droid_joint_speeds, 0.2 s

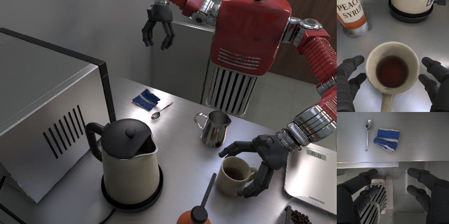R joints -24 116 57 123 -70 84 -37, 438 -297 191, 29 4 -96, 0 -100 -4, 53, tips 19 -34 147, 18 35 147, -18 35 147, -18 -35 147. L joints 88 26 -66 53 -88 63 -119, 789 148 67, 44 -52 -73, -77 -64 0, 104, tips 18 60 147, 18 -60 147, -18 -59 147, -18 59 147. Torso joints 353. Camera 1174 105 609, -66 -30 -69, -45 89 4

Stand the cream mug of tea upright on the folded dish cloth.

[0.01, -0.01, 0.00, 0.00, 0.00, 0.01, 0.00, 0.58, 0.000, 0.000, 0.000, 0.000, 0.000, 0.000, 0.000, 0.000, 0.000, 0.000, 0.000, 0.000, 0.00, 0.00, 0.00, 0.00, 0.00, 0.00, 0.00, 0.18, 0.000, -0.007, 0.000, 0.000, 0.000, 0.000, 0.000, 0.000, 0.000, 0.000, 0.000, 0.000, 0.000]
